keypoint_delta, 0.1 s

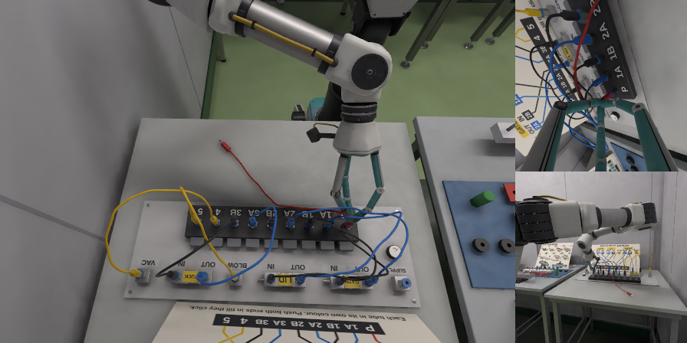R 187 564 166, 6 75 -66, 81 35 47, 0, tips 0 -5 200, 0 3 198, -5 2 200. Base. Camera 654, -1 90 43, 100 1 0

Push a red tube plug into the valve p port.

R499508500496499500503502504t500511497i494494497m513493495 B500500500
